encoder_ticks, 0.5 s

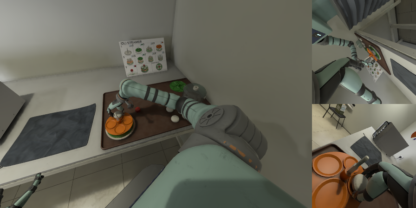R joints 34 40 -28 102 87 -86 13, 472 -150 1064, 0 0 -100, 58 81 0, 46, tips 13 10 104, 18 69 105, 3 69 105. L joints -8 75 -16 127 -37 26 0, 369 224 1141, 90 -38 -21, 39 92 0, 81, tips 13 10 103, 18 -89 104, 3 -90 105. Torso joints 418. Base. Head -44 47. Camera 53 -54 1550, 49 -47 -73, -69 -72 1
2440,2504,1729,3210,3039,1066,2191,46,13,10,104,18,69,105,3,69,105,1955,2896,1870,3490,1631,2349,2048,81,13,10,103,18,-89,104,3,-90,105,418,0,0,2048,1550,2580

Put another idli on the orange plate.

2440,2504,1729,3209,3039,1066,2190,61,13,3,104,18,76,105,3,75,105,1956,2896,1870,3490,1631,2349,2048,81,13,10,103,18,-89,104,3,-89,105,418,0,0,2048,1551,2580
